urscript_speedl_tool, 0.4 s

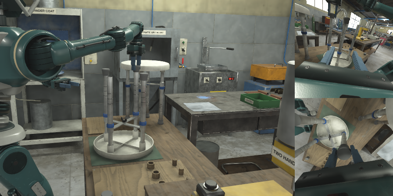R -57 195 1416, 0 100 0, 50 0 87, 40. L -420 315 1483, 87 0 -50, -50 0 -87, 56. Base. Camera 607, 1 25 97, 100 -2 0

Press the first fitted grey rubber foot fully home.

speedl(in_tool([-0.001, 0.000, 0.007, 0.00, 0.00, 0.00]), a=5) # right
rq_move(184) # right
speedl(in_tool([0.000, 0.000, 0.000, 0.00, 0.00, 0.00]), a=5) # left
rq_move(126) # left
set_base([0.000, 0.000, 0.000])
